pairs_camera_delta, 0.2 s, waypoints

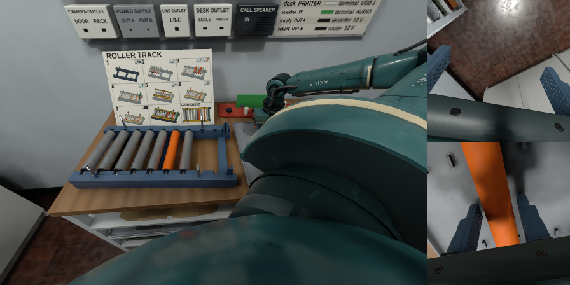R 198 -25 631, 0 70 71, 100 -5 6, 43. L -528 194 85, 0 70 71, -65 54 -53, 110. Base. Head -50 45. Camera 454, 0 -70 -71

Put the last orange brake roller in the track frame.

R: position x=+0 y=+0 z=+0 rotation rx=+0.0 ry=+0.4 rz=-0.3 grip=-24 | L: position x=+0 y=+0 z=+0 | base forward=+0 left=+0 turn_left=+0.0 | head pan=+0.1 tilt=+0.0
